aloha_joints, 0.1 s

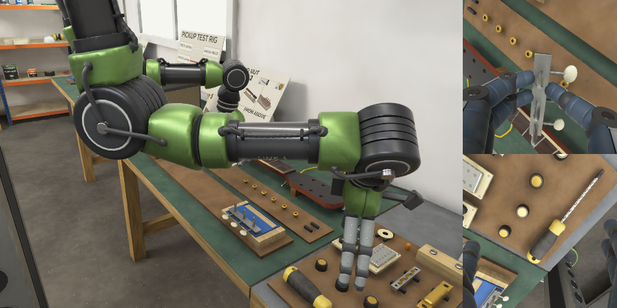R joints 43 2 93 40 -92 96, 425 -441 130, 0 0 -100, -72 -69 0, 126, tips 0 -75 146, 12 74 147, -12 74 147. L joints -23 10 79 -4 -100 -39, 503 -4 102, 19 -46 -87, -44 75 -49, 10, tips 0 14 144, 12 -13 146, -12 -13 147. Torso joints 842. Base. Camera 13 -708 505, 49 77 -42, 85 -53 2
[-0.402, 0.180, 1.384, -0.067, -1.742, -0.686, 0.08, 0.000, 0.014, 0.144, 0.012, -0.013, 0.146, -0.012, -0.013, 0.147, 0.742, 0.038, 1.623, 0.694, -1.598, 1.681, 1.00, 0.000, -0.075, 0.146, 0.012, 0.074, 0.147, -0.012, 0.074, 0.147, 0.842, 0.000, 0.000, 0.000]

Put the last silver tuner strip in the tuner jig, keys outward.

[-0.472, 0.200, 1.362, -0.125, -1.650, -0.995, 0.00, 0.000, -0.005, 0.136, 0.012, 0.002, 0.139, -0.012, 0.003, 0.139, 0.742, 0.038, 1.623, 0.694, -1.598, 1.681, 1.00, 0.000, -0.075, 0.146, 0.012, 0.074, 0.147, -0.012, 0.074, 0.147, 0.842, 0.000, 0.000, 0.000]
